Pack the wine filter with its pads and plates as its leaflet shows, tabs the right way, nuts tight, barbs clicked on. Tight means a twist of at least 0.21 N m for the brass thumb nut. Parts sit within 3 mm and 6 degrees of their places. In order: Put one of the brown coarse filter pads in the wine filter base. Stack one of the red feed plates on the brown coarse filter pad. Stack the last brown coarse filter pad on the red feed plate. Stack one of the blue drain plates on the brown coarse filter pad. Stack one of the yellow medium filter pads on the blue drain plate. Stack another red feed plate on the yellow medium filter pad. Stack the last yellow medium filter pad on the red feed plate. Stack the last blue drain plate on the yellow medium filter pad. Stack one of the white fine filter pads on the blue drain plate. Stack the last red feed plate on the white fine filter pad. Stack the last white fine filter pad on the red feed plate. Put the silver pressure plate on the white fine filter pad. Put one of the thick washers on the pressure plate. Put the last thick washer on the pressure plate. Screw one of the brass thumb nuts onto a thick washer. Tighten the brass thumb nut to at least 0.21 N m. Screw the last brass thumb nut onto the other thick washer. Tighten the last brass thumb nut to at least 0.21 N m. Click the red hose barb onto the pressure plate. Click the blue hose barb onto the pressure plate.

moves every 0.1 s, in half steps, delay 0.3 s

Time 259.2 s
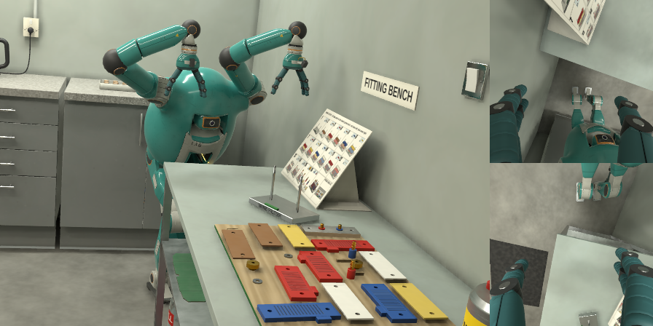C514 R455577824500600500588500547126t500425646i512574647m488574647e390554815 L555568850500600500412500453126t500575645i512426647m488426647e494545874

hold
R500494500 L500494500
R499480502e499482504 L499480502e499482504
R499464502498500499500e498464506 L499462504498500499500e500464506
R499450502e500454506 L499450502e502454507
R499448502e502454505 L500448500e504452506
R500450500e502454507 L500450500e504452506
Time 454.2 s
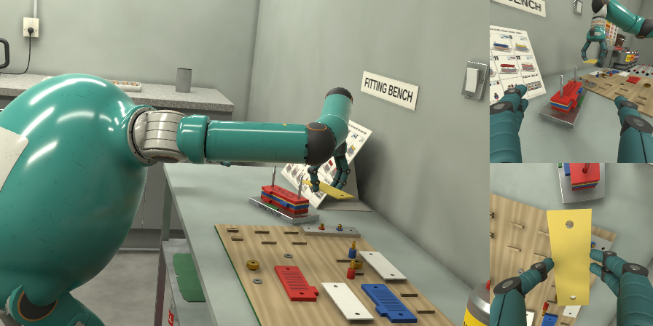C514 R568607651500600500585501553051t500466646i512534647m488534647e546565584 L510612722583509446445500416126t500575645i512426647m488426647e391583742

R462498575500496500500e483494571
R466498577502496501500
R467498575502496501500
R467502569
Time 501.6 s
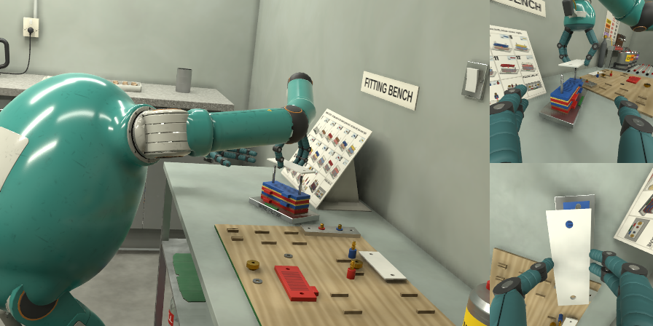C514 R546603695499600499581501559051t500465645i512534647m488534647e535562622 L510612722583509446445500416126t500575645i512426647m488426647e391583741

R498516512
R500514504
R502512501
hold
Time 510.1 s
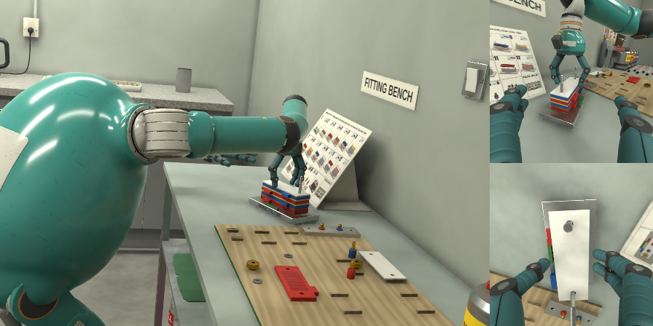C514 R546619701500600500580500560064t500459645i512540647m488540647e532570628 L510612722583509446445500416126t500575645i512426647m488426647e391583741

R500458478500492500500
R499476463500480500500i500501500
R500490451499470502500
R501498442499466502500
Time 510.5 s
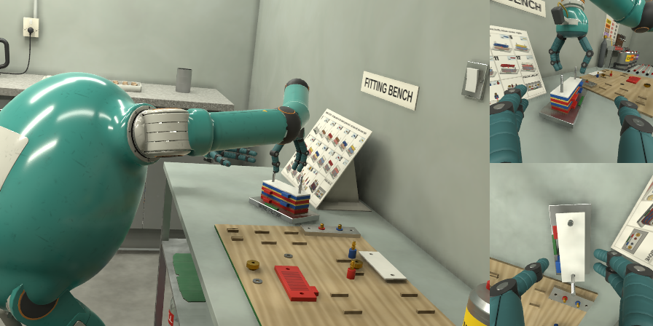C514 R546607700500600500580500561067t500457645i512541647m488542647e532564628 L510612722583509446445500416126t500575645i512426647m488426647e391583741

R499502437500464500500
R497504437500464500500e529500436
R499504437497466501500
R500502438499466502500
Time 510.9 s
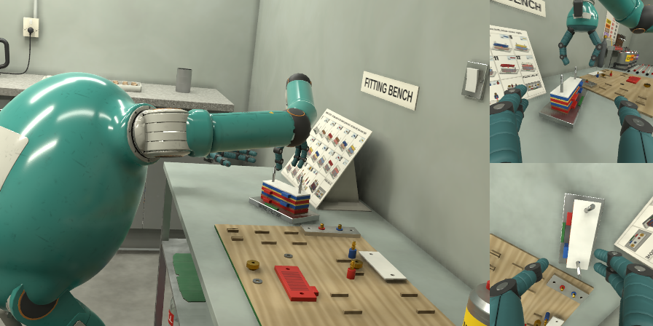C514 R546604690500600500566500575068t500457646i512542647m488542647e538564618 L510612722583509446445500416126t500575645i512426647m488426647e391583741

R499502437499466502500
R499504437499466502500
R498504439499466502500
R498508439500466500500
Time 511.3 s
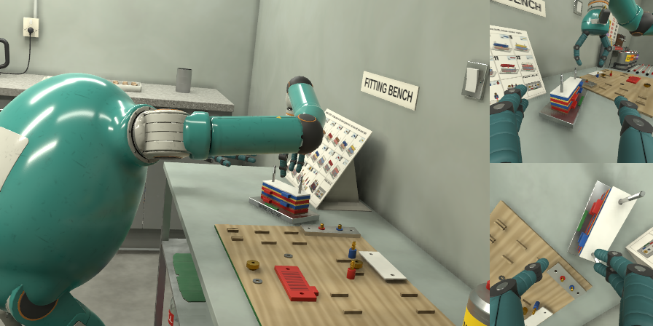C514 R545604677500600500544500590068t500457646i512542647m488542647e543564604 L510612722583509446445500416126t500575645i512426647m488426647e391583741

R498510439500464500500
R499510437498464499500
R499512435497466501500
R499514435499466502500
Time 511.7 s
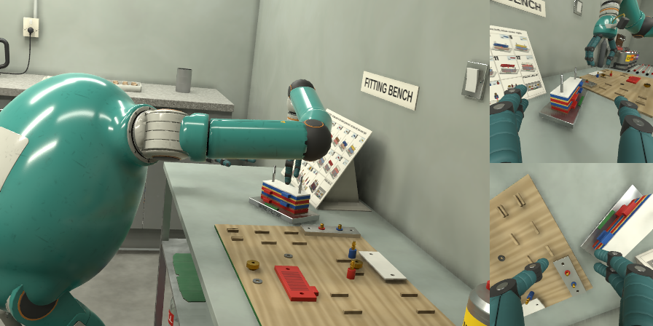C514 R545606663500600501520499598068t500457646i512542647m488542647e546565590 L510612722583509446445500416126t500575645i512426647m488426647e391583741

R499516437499466502500i500499500
R496516438500466500500
R498516439500466500500
R499514437500466500500
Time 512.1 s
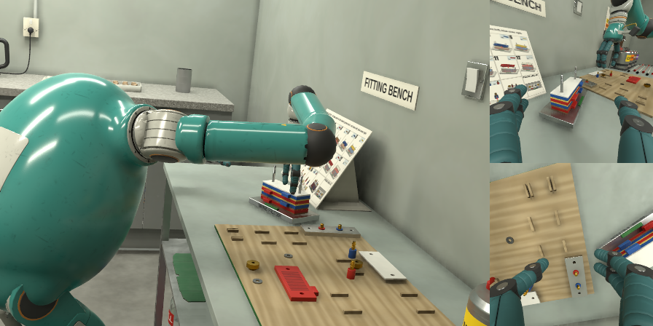C514 R545608649500600500494500600068t500457646i512542647m488542647e546564576 L510612722583509446445500416126t500575645i512426647m488426647e391583741

R498512439499466502500t500501500m500499500
R499514437499466502500
R497516437500464500500
R499516437500466500500
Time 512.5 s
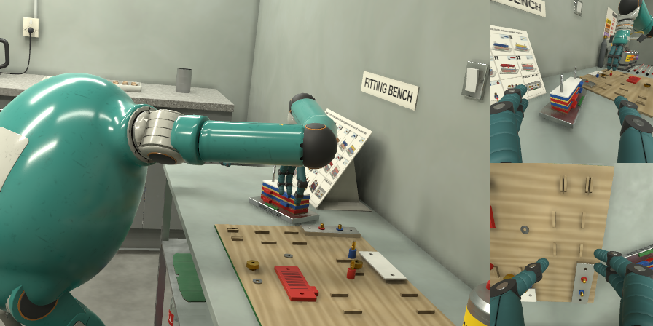C514 R544612636500600500468500595068t500457646i512541647m488542647e543561561 L510612722583509446445500416126t500575645i512426647m488426647e391583741

R499516437500466500500t500501500i500499500
R500516438500466500500
R500516440500466500500
R498516439499464502500
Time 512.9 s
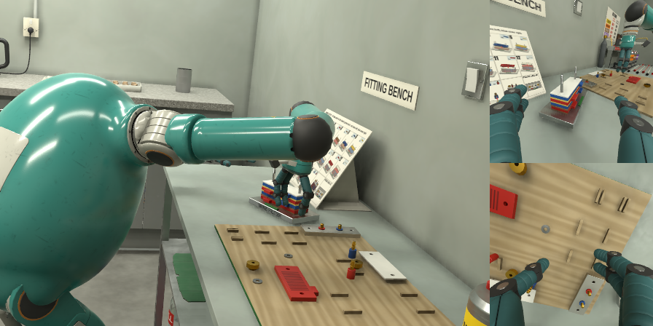C514 R543615622500600500445500583067t500458646i512541647m488541647e537554548 L510612722583509446445500416126t500575645i512426647m488426647e391583741

R499514437500464500500
R499514437500466500500
R497514437500466500500
R497514437500466500500e456464475
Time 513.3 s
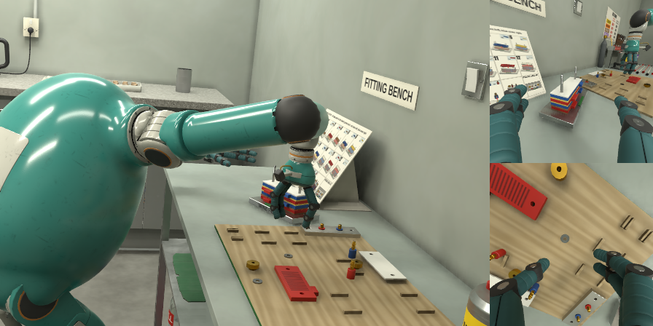C514 R543618609499600500425499566066t500458646i512541647m488541647e528544538 L510612722583509446445500416126t500575645i512426647m488426647e391583741

R499514435500464500500
R499516437500464500500m500499500
R497520437498466499500
R498516439500466500500
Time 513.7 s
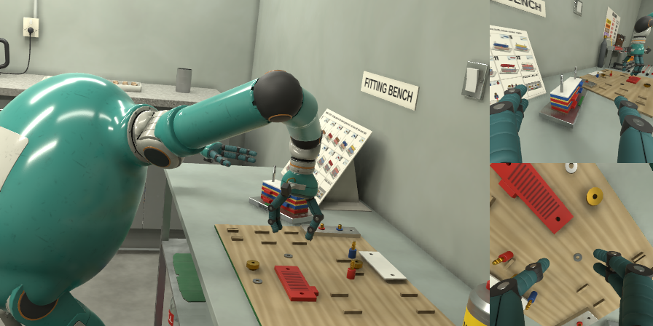C514 R543621595500600500411500545066t500458646i512541647m488541647e518533531 L510612722583509446445500416126t500575645i512426647m488426647e391583741

R499514437500464500500
R499514437500464500500t500501500i500499500m500499500
R498514439500466500500
R500514444500468500500
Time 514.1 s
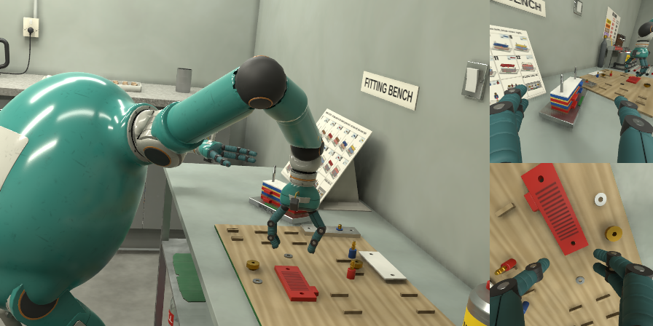C514 R542625582500600500402500520065t500458646i512541647m488541647e509528527 L510612722583509446445500416126t500575645i512426647m488426647e391583741

R499512452498472499500
R500508466498480499500
R500504478500488500500
R499502491500494500500
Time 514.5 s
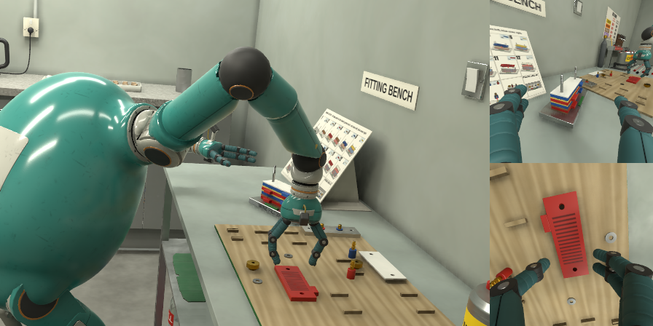C514 R542628569499600501400499495064t500459646i512540647m488540647e502524525 L510612722583509446445500416126t500575645i512426647m488426647e391583741

R499502497
hold
hold
hold
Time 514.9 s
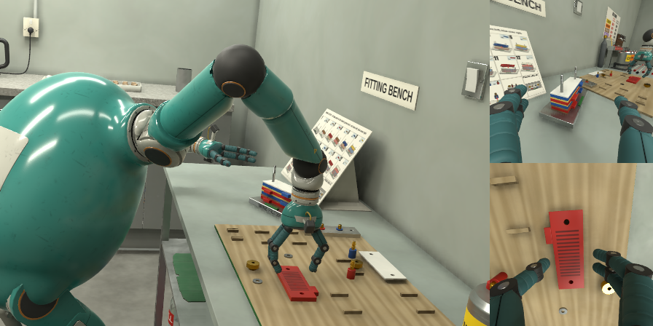C514 R542629563500600500401500484064t500459646i512540647m488540647e500524524 L510612722583509446445500416126t500575645i512426647m488426647e391583741

R500502500
R502506501
R503510499
R503512499
R503510499
R504510500
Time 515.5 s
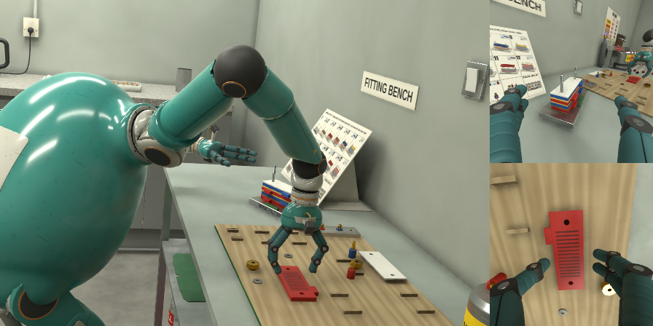C514 R542630563500600500401500484064t500459646i512540647m488540647e500524524 L510612722583509446445500416126t500575645i512426647m488426647e391583741

R504510500500498500500
R502512501
R500512500
R500512500
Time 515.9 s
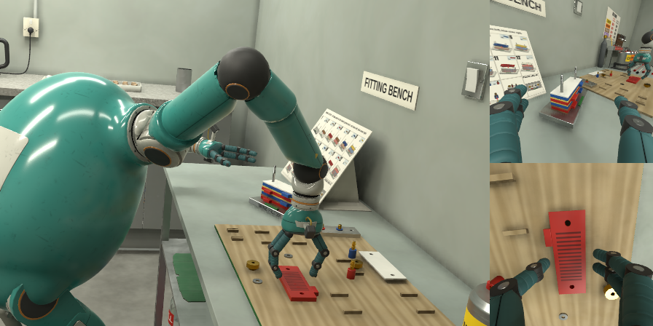C514 R543633563500600500401500484064t500459646i512540647m488540647e502525524 L510612722583509446445500416126t500575645i512426647m488426647e391583741

R500510500
R500510500
R502508501
R501506503
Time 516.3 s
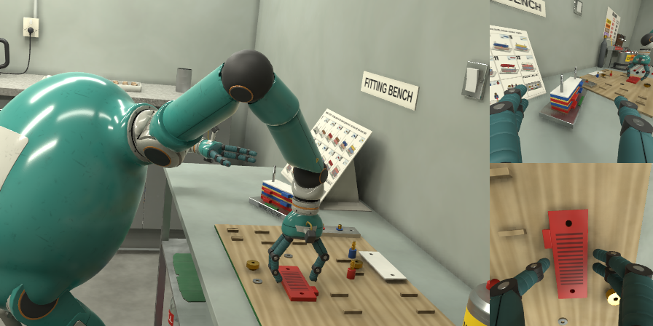C514 R543635563500600500401500483064t500459646i512540647m488540647e504526525 L510612722583509446445500416126t500575645i512426647m488426647e391583741

R499504502
R500504500
R500504500
hold
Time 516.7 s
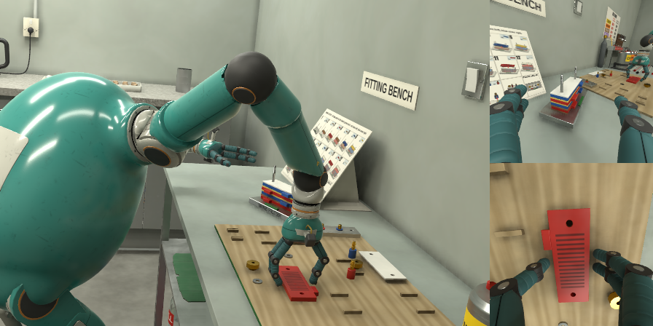C514 R543637563500600500401500483064t500459646i512540647m488540647e505526525 L510612722583509446445500416126t500575645i512426647m488426647e391583741

R498502499
hold
R501502498
hold
